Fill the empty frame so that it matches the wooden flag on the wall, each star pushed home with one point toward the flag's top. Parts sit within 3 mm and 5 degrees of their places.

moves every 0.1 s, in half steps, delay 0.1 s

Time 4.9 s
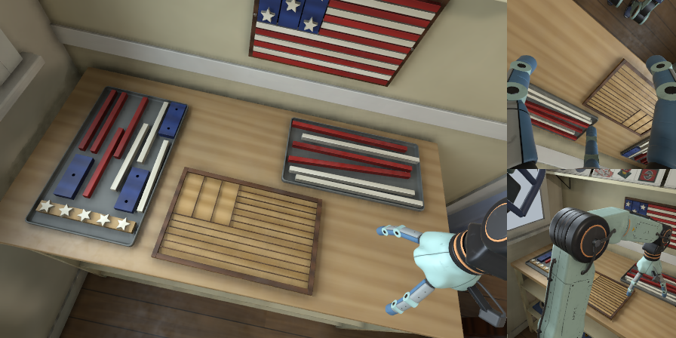C562 R586635271500600500400500509142t500418647i571541647m429541647e552549194

hold
R500494500
R500480500e500480500
R501464503e502460501
R501450506e500450500
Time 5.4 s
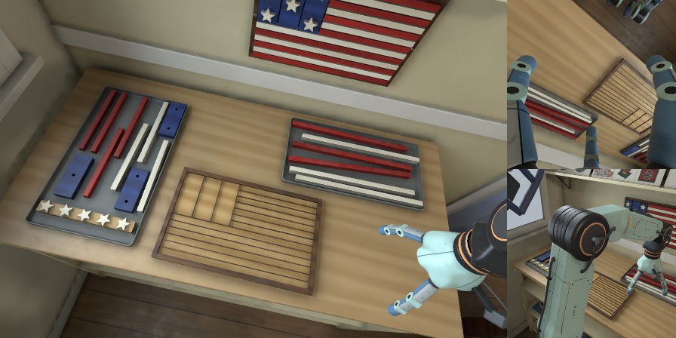C562 R586630271500600500400500509142t500418647i571541647m429541647e552545194

R499448504500500500500e499452497
R500448500e499450497
R500456500e502450501
R502462501500500500500e502450501
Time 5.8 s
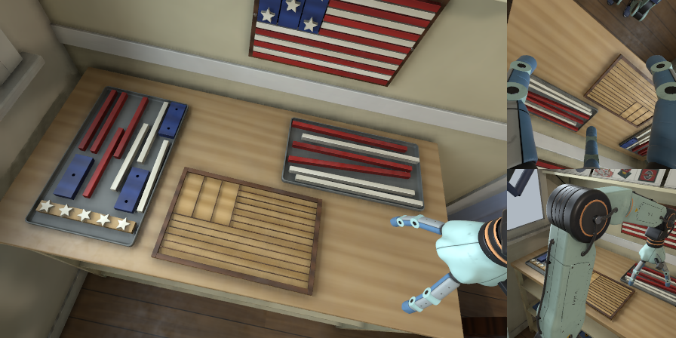C562 R586619272500600501400500509142t500418647i571541647m429541647e552534194

R500470500e503452502
R499486497e504460505
R498498496
R499504497497500501500
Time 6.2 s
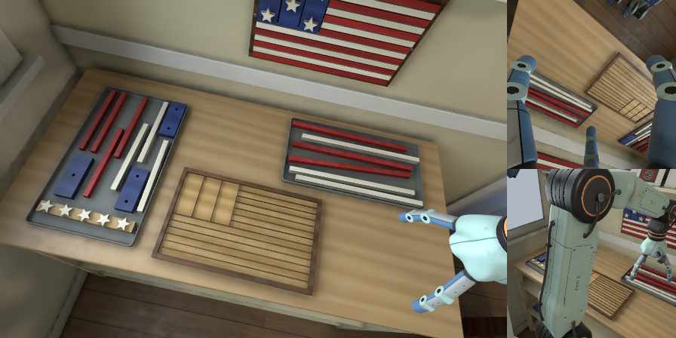C562 R586614272500600501400500509142t500418647i571541647m429541647e553527194

hold
hold
hold
hold
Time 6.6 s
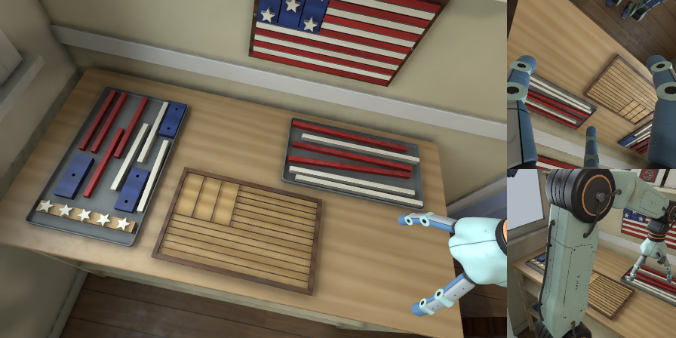C562 R586615271500600500400500509142t500418647i571541647m429541647e553527195

B501500500
B503499499
B504498498
B505498498
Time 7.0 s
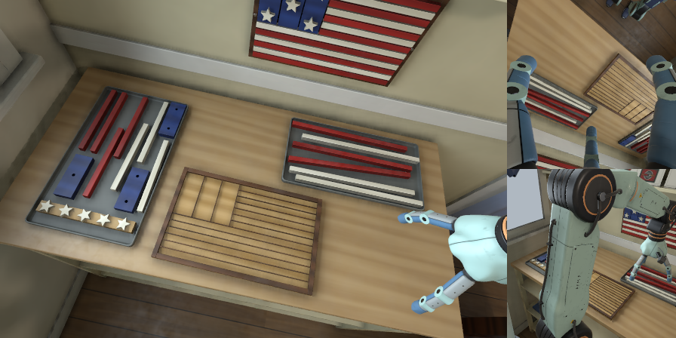C562 R587615272500600500400500509142t500418647i571541647m429541647e554527196

B506498497
B507497497
B508497497
B509497496
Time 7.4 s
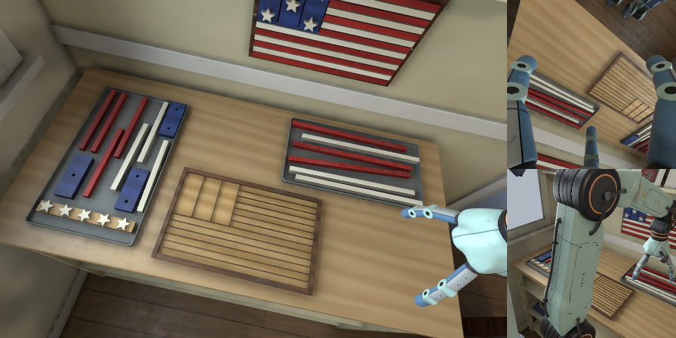C562 R588615274500600500400500510142t500418647i571541647m429541647e555527198

B509496496
B509496496
B509497496
B509497496
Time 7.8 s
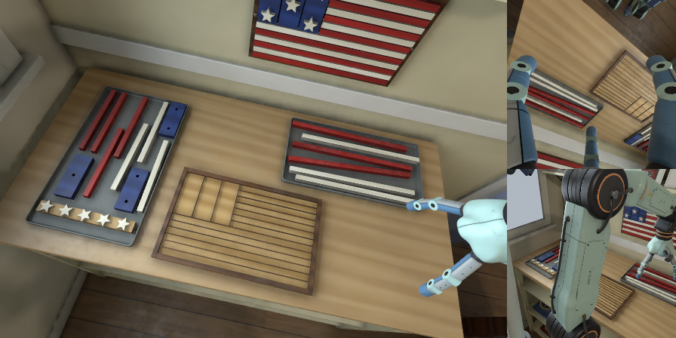C562 R592615278500600500401500511142t500418647i571541647m429541647e557527203

B509496496
B509496496
B508497497
B507497497
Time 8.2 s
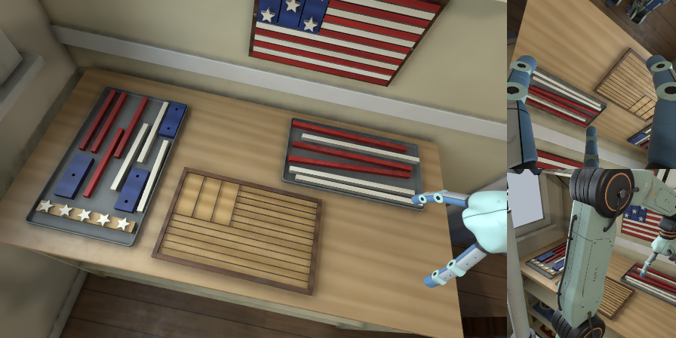C562 R595615281500600500401500512142t500418647i571541647m429541647e559527205

B506498497
B505498498
B504499499
B503499499
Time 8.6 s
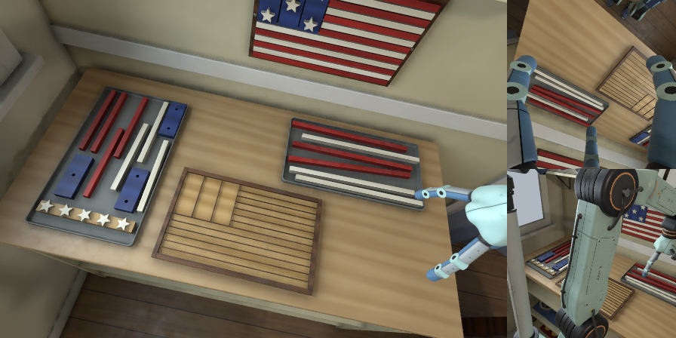C562 R597615283500600500401500513142t500418647i571541647m429541647e561527208

hold
hold
hold
hold
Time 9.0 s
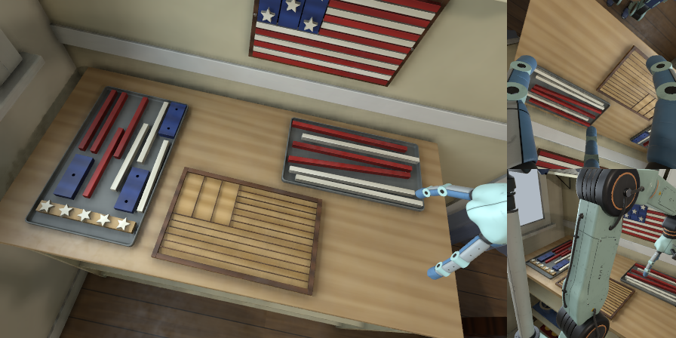C562 R597615283500600500401500513142t500418647i571541647m429541647e561527209

hold
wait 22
R500520524500514500500t500509500i492495500m508495500
R501542549500528500500t500512500i490494500m510494500
R500550560500534500500t500511500i490495500m510495500
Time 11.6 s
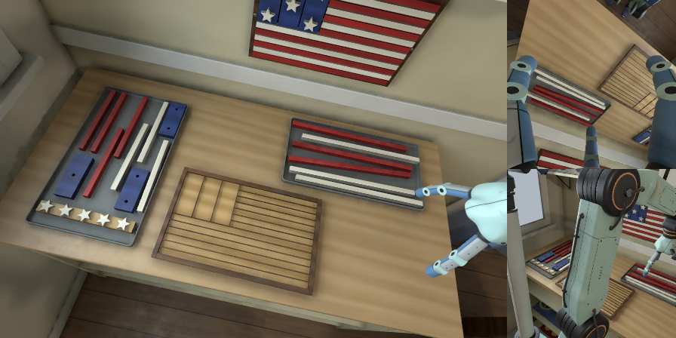C562 R597618287500600500402500520137t500423647i566538647m434538647e563528214

R500550560500534500500t500508499i491495499m509495499
R500550558500532500500t500506500i491495500m509495500
R500550558503534499500t500505500i491494500m509494500
R500550558503534499500t500506500i490494500m510494500
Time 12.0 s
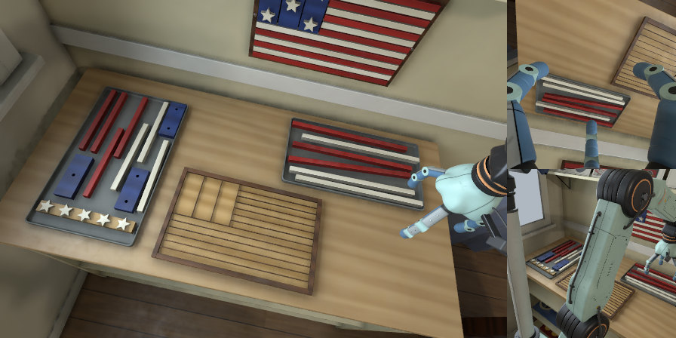C562 R597629300500600499410500544111t500435647i554531647m446531647e568533228

R500548558501534498500t500507500i490494500m510494500
R502548559501534498500t500508500i490495500m510495500
R500548560502532501500t500508500i490494498m510494498
R499548559502532501500t500508500i490494494m510494494
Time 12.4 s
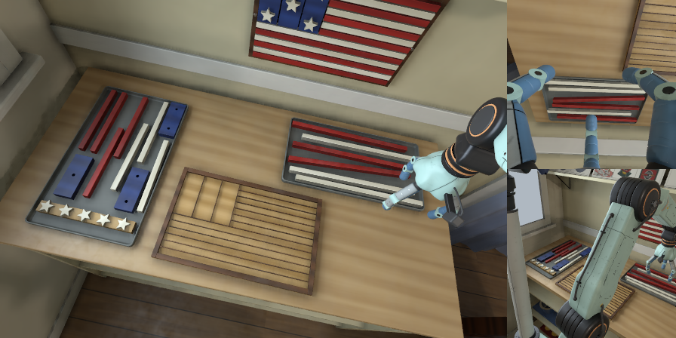C562 R597638311500600499423501564090t500442647i544525647m456525647e570538238

R500548558503534499500t500508500i490494490m510494490
R500548558501534498500t500508500i489494488m511494488
R500546558500532500500t500512494i490494491m510494491
R500548560503532499500t500512491i490495495m510495495
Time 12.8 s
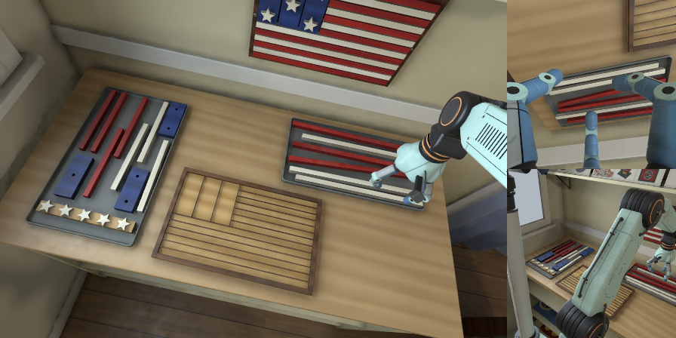C562 R597649324500600499442501581063t500452647i530517637m470517637e573548251

R500548560503534499500t500512489i493496499m507496499
R499550559503534499500t500512491
R498550557503532499500t500509494
R498552557500532500500t500507498
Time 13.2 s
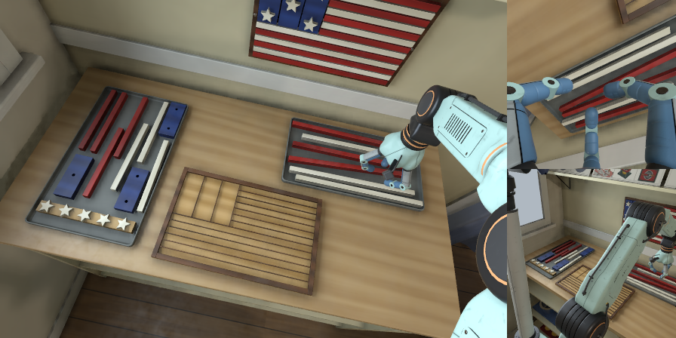C562 R597661339500600500468500595036t500470634i521512633m479512633e575563265

R500552558500534500500t500505500
R500552560503534499500t500495502i497498498m503498498
R500548560503532499500t500502500i499500500m501500500
R502548562503534499500t500503499
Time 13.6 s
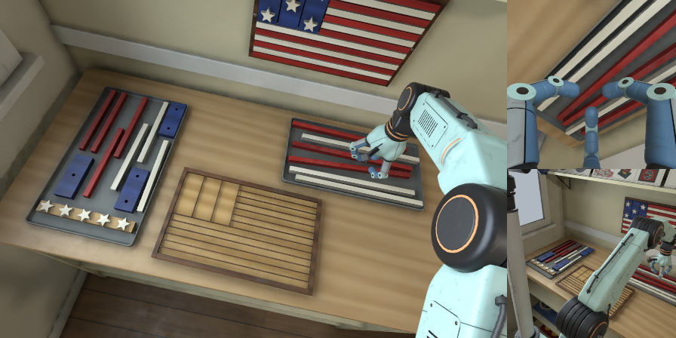C562 R597671350500600499489501599032t500474634i520511633m480511633e576576273

R504546555503530499500i501501501m499501501
R503530536500518500500i501500500m499500500
R502510511500506500500
hold
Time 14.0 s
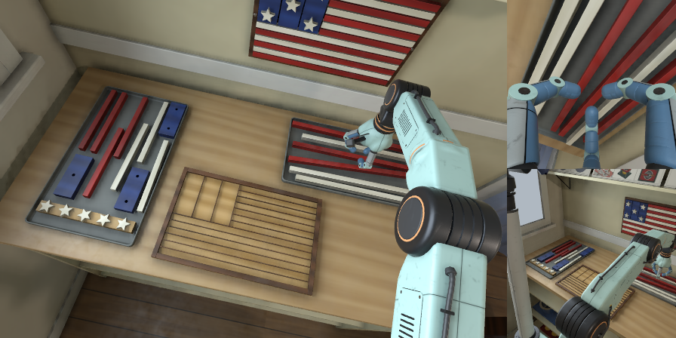C562 R598680361500600499510501599030t500477633i519512633m481512633e577596280

hold
hold
Rt500493506i506504506m494504506
Rt500478513i522513514m478513514
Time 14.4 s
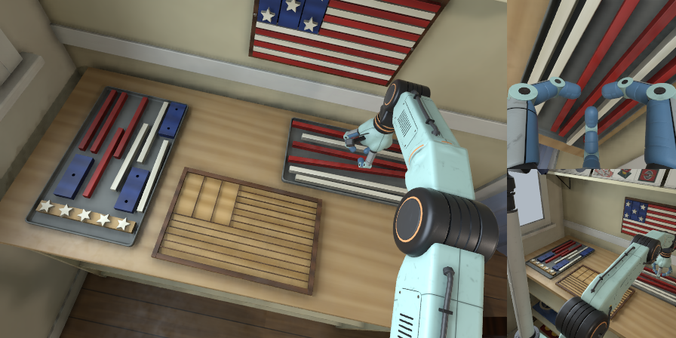C562 R598680361500600499511501599030t500477633i520511633m480511633e577596280

Rt500458515i536521515m464521515
Rt500455509i542524508m458524508
Rt500465501i529516501m471516501
Rt500480497i517510497m483510497
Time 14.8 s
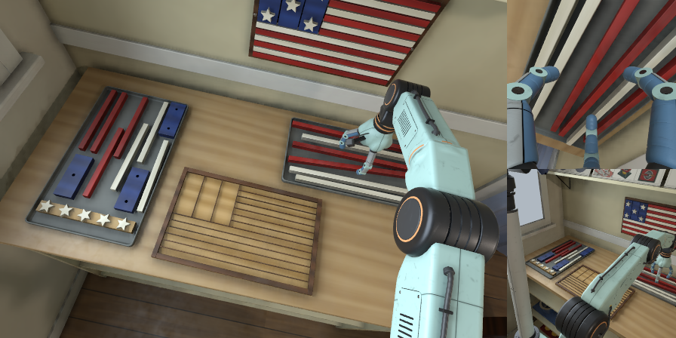C562 R598680361500600500511500599108t500438649i554531649m446531649e577595280

Ri507504498m493504498
Rt500497499
hold
Rt500506500i495497500m505497500
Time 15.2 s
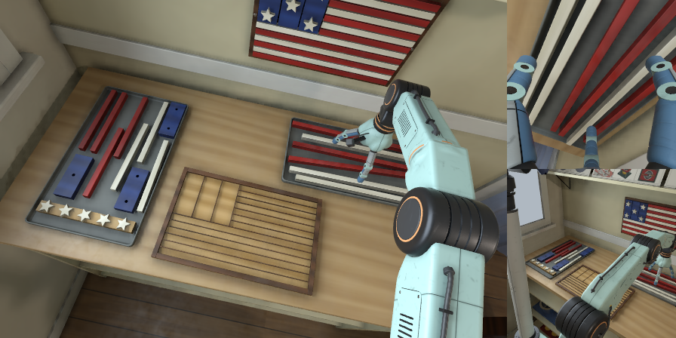C562 R598680361500600500511500599142t500418647i571541647m429541647e577595280

R498506499t500513500i489494500m511494500
R497512498t500512500
R497514498t500509500i491495500m509495500
R497516498503500499500t500506500i490494500m510494500
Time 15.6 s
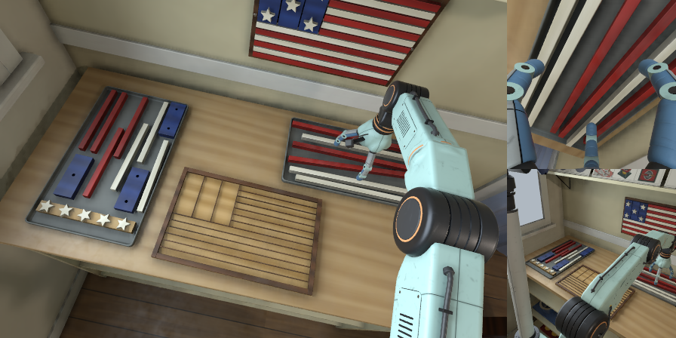C562 R597681361500600500511500599125t500429647i561535647m439535647e577596280

R497516498t500505500i490494500m510494500
R497514498t500505500i490494500m510494500
R498514499500498500500t500506500i490494500m510494500
R498514499t500507500i490494500m510494500
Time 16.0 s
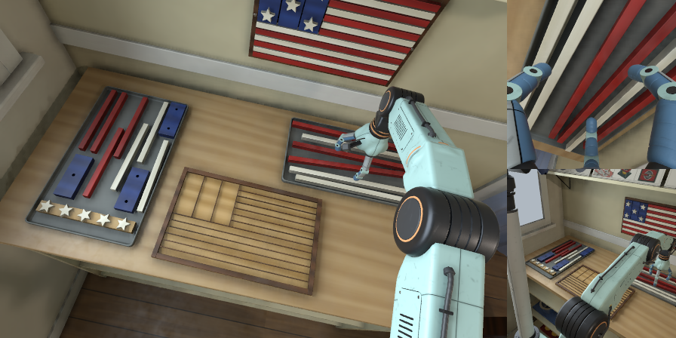C562 R597685361500600501510499599101t500437647i549528647m451528647e577595280

Rt500508500i490494500m510494500
Rt500509500i490494500m510494500
R500500500t500509500i489494500m511494500
Rt500509500i489494500m511494500
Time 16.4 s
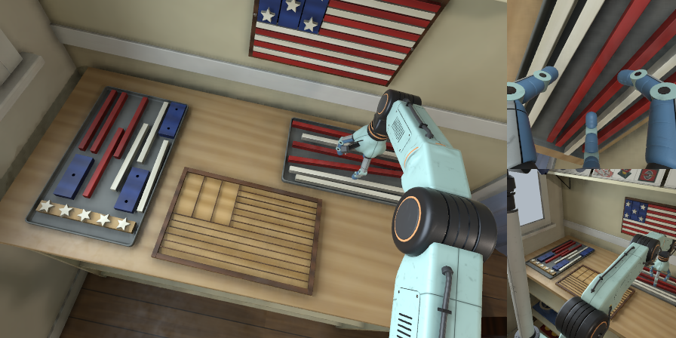C562 R596686361500600501510499600079t500446647i538522647m462522647e577596280

Rt500511500i489494500m511494500
Rt500512500i495497500m505497500
Rt500512500i495497500m505497500
Rt500513500
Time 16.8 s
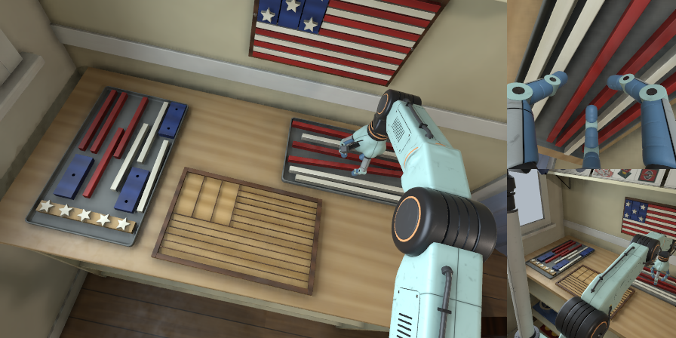C562 R597686361500600501510499600051t500461647i527515647m473515647e577596280

Rt500504499i493496498m507496498
Rt500513495i482489492m518489492
R502508501t500506500i497498500m503498500
R507520504t500503501
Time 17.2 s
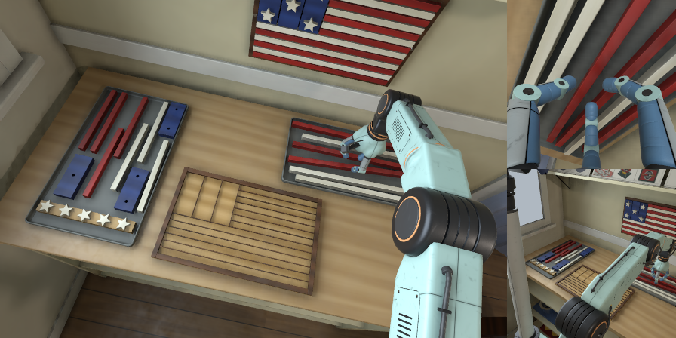C562 R597687361500600501510499600024t500474644i515508643m485508643e577596280

R507528507500502500500t500500503
R504530505t500501500
R502528501t500501500
R500524500i501501500m499501500
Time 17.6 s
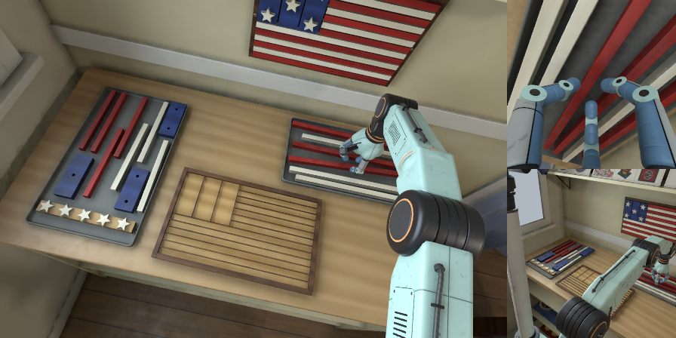C562 R598693362500600500510500599031t500476647i520511646m480511646e577602282

R499514502
hold
hold
hold
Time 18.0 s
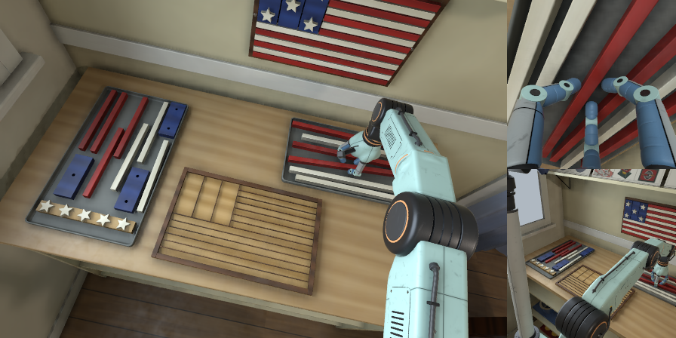C562 R597695362500600501510499599032t500476647i521512646m479512646e577604282

Rt500505500i496498500m504498500
hold
Rt500505500i496498500m504498500
Rt500505500i496497500m504497500
Rt500501500i496497500m504497500
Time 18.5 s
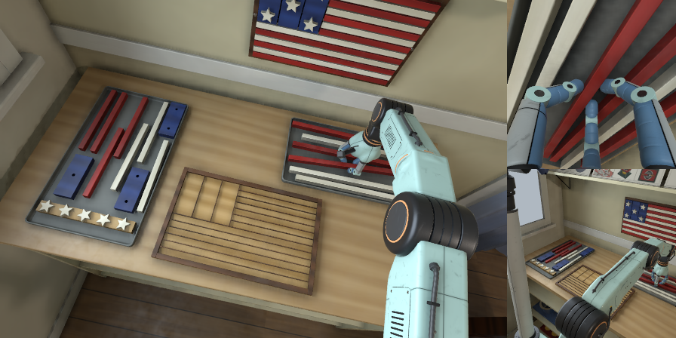C562 R597695362500600501510499599024t500480647i517510647m483510647e577604282

Ri500499500m504497500
Rt500500499m505496499
Rm505496499
Rt500506497i494496497m505497497
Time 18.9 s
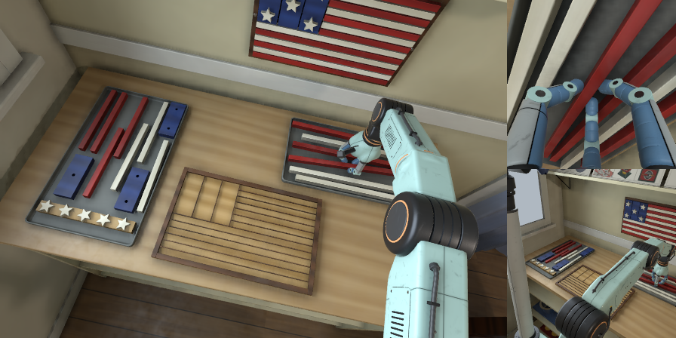C562 R597695362500600501510499599021t500479647i516510647m486509647e577604282

Rt500513495i486492493m511493493
Rt500518492i480489489m517489489
R500496500t500519491i484489490m515488489
R501490498i492489494m509487492
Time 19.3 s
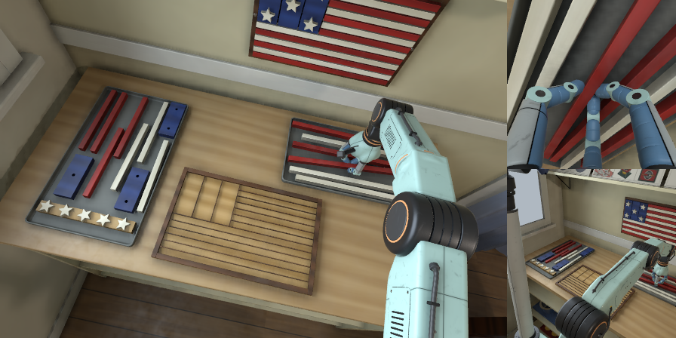C562 R597695362500600501510499599010t500481646i507508643m494508644e577603282

R501486498i494488494
R500484500t500517492m507486493
R497480498i494487494
R494476494
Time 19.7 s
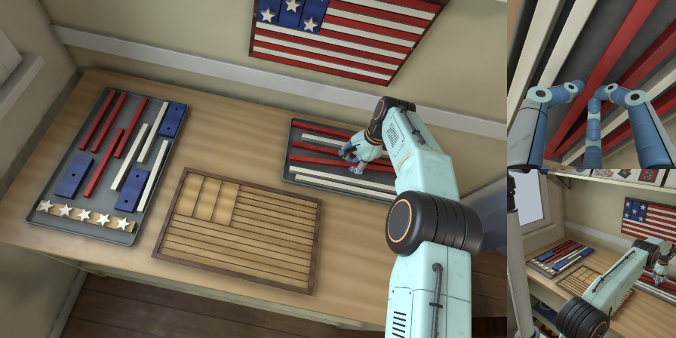C562 R597692362500600501511499599010t500481647i507508643m494508644e577600281

R492474490t500518491i495487494m506485493
R491474492
R482476488
R465482477i496487495m504485494
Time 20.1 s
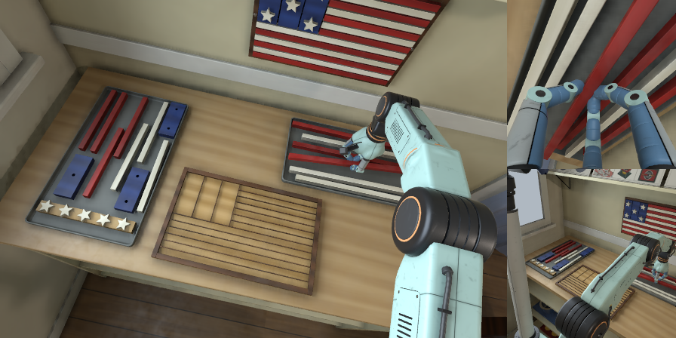C562 R596687360500600501511499599009t500481647i507507643m494507644e576592280

R453486469
R453486466t500519490i497486495
R451488462
R442494457499502502500i498486495m503485494
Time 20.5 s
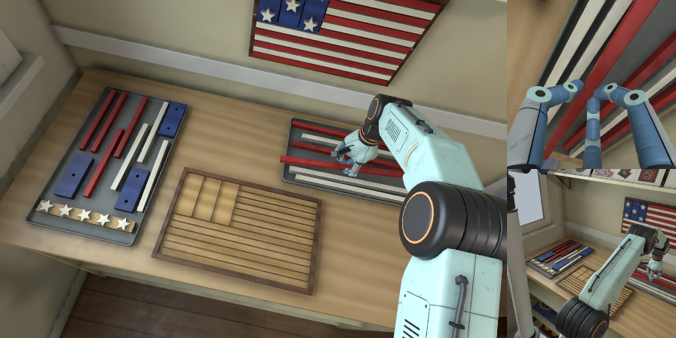C562 R586683353501600501511499599009t500480647i507507643m494507644e570580276

R435500454
R432500454497502501500t500520490i499486496m502485495
R435498454498504499500
R436498455500504500500
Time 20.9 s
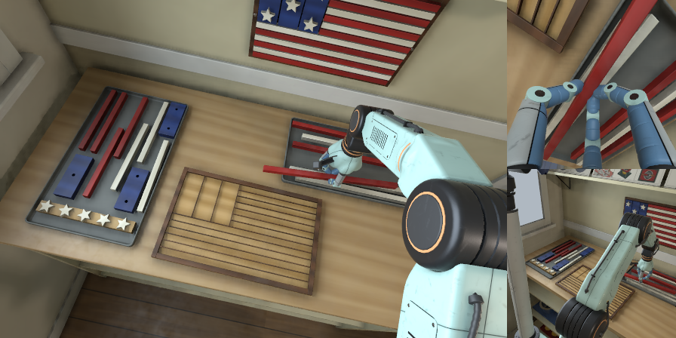C562 R572683343500600500512500599009t500480647i507506644m494506644e563569271

R432500454
R432502454499502502500
R435502454
R435502454499504502500
